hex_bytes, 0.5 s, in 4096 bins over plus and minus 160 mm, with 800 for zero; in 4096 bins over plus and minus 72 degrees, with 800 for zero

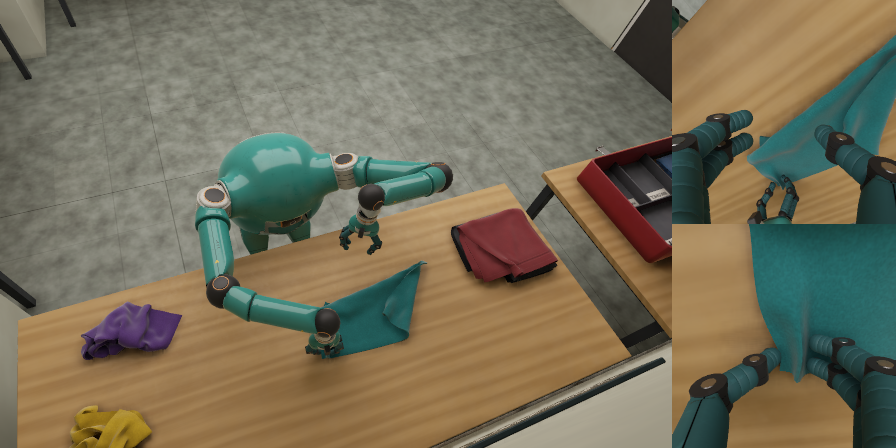R 66 1311 399, 0 100 -1, 97 0 24, 23, tips 0 -11 145, 12 30 146, -12 28 146. L 166 1147 675, -2 100 -9, 95 -1 -32, 55, tips 0 37 146, 12 -36 146, -12 -36 146. Base. Camera 2130, 7 83 55, 100 -8 0

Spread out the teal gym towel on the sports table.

800800800800800800DF48008558018008008008008008008008008008008008008F5800800800800800800800800800800800800
